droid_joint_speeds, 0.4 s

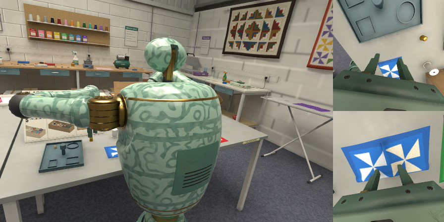R joints 122 -6 -130 110 111 -53 126, 372 21 845, 7 -1 -100, -9 -100 0, 50. L joints 93 50 -87 117 122 -110 -24, 435 206 918, -3 0 -100, 80 -60 -2, 49. Torso joints 276. Base. Camera -493 395 1368, 78 -54 -31, -54 -84 10

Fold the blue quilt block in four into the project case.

[-0.01, -0.05, 0.05, 0.15, -0.27, -0.11, 0.42, 0.55, -0.11, -0.17, 0.09, -0.28, 0.03, -0.10, -0.70, 0.55, 0.009, 0.000, 0.000, 0.000]
